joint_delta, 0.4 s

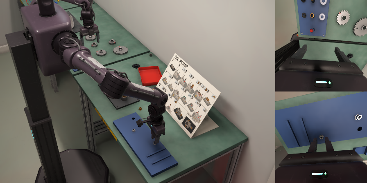R joints 87 80 -125 91 -52 -1 -74, 365 -486 38, 0 0 -100, 7 100 0, 27. L joints 104 80 -117 119 -77 -5 38, 371 354 172, 0 0 -100, 100 1 0, 98. Torso joints 894. Base. Camera -247 -1406 1256, 37 68 -63, 87 -49 0

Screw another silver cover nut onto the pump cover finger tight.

R491496498501513495504500 B500500500
